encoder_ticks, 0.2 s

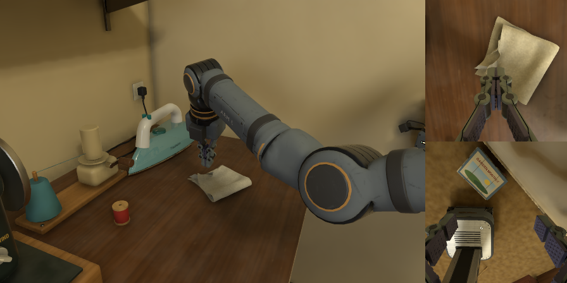R joints 25 0 90 0 -115 0, 532 -216 -21, 0 0 -100, 0 -100 0, 106. L joints 53 21 54 25 -93 -59, 688 368 72, 30 -15 -94, -73 -67 -13, 0. Torso joints 593. Camera 76 600 406, 85 -34 -40, -37 -93 1
2337,2049,3069,2049,738,2049,106,2656,2288,2661,2335,990,1372,0,593

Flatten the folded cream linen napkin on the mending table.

2337,2049,3070,2049,738,2049,106,2663,2288,2644,2334,999,1365,0,593
